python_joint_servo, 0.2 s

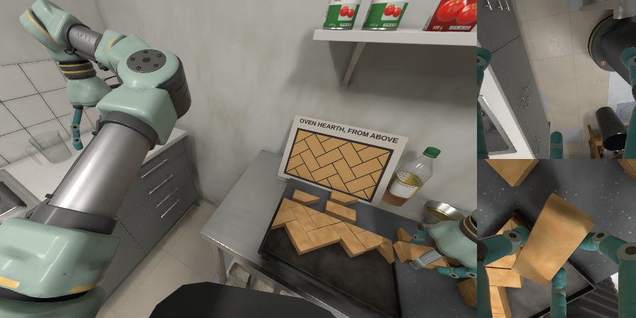R joints 106 85 -113 121 -125 97 10, 365 -447 142, 7 -1 -100, -100 6 -8, 55, tips 0 -41 146, 26 19 145, -27 19 145. L joints 112 -10 84 80 -63 -129 63, 485 433 379, 0 0 -100, 0 -100 0, 142, tips 0 82 147, 71 -41 147, -71 -41 147. Torso joints 480. Base. Camera 111 10 628, 77 11 -63, 14 -99 0
right.servo_j([1.858, 1.485, -1.969, 2.107, -2.174, 1.684, 0.178])
right.gripper.move(0.055)
right.move_thumb(0.000, -0.041, 0.146)
right.move_index(0.026, 0.019, 0.145)
right.move_middle(-0.027, 0.019, 0.145)
left.servo_j([1.955, -0.166, 1.464, 1.393, -1.108, -2.254, 1.095])
left.gripper.move(0.142)
left.move_thumb(0.000, 0.082, 0.147)
left.move_index(0.071, -0.041, 0.147)
left.move_middle(-0.071, -0.041, 0.147)
torso.move(0.480)
base.move(0.000, 0.000, 0.000)

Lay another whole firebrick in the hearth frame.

right.servo_j([1.860, 1.430, -1.993, 2.191, -2.163, 1.648, 0.123])
right.gripper.move(0.040)
right.move_thumb(0.000, -0.028, 0.144)
right.move_index(0.021, 0.012, 0.143)
right.move_middle(-0.021, 0.012, 0.143)
left.servo_j([1.955, -0.167, 1.465, 1.394, -1.110, -2.253, 1.094])
